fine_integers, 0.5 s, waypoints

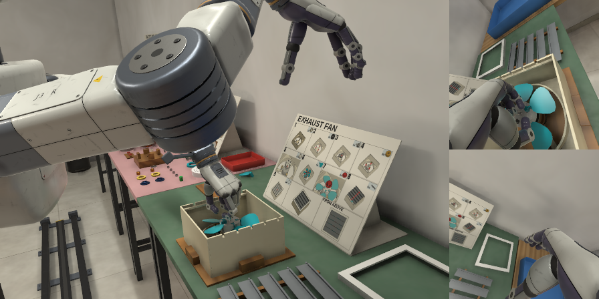R 623 -123 1260, 0 0 -100, 100 0 0, 96, tips 15 -12 123, 21 106 124, 4 106 125, -13 107 122, -28 104 102. L 464 124 895, -3 9 -100, -58 81 9, 6, tips 17 -31 105, 18 -61 107, 6 -43 73, -10 -40 65, -22 -39 59. Base. Camera 353 -762 1346, 14 95 -29, 98 -17 -8
62270,-12345,126011,-22216,-22209,-5,9600,1500,-1195,12309,2110,10564,12424,397,10617,12530,-1252,10667,12163,-2813,10436,10223,46424,12392,89518,9587,-29866,-1442,627,1735,-3083,10541,1816,-6132,10704,630,-4289,7307,-995,-4019,6473,-2162,-3896,5878,0,0,0

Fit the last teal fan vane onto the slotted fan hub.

62239,-12269,125995,-22211,-22207,8,9600,1493,-1193,12310,2112,10562,12425,393,10616,12531,-1256,10666,12164,-2816,10434,10224,46371,12719,87995,9510,-29734,-1523,833,1751,-3128,10565,1735,-6356,10749,620,-4322,7373,-992,-4009,6622,-2099,-3912,5894,-9,44,2
